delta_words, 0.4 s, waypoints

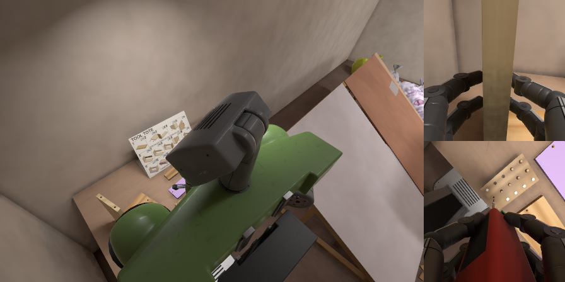R -55 915 454, 2 100 1, -10 -1 99, 21, tips 19 -18 145, 18 19 145, -18 16 145, -18 -16 145. L -421 1040 391, -86 0 50, 50 0 86, 22, tips 18 19 146, 18 -20 147, -18 -20 147, -18 20 147. Base. Camera 1158, 3 74 68, 100 -3 0

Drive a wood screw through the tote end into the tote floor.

R up 1 close 15t497533481i505450460m506455467r506547465 L right 0 close 9t500499500i500508500m500509500r500495500 B500500500
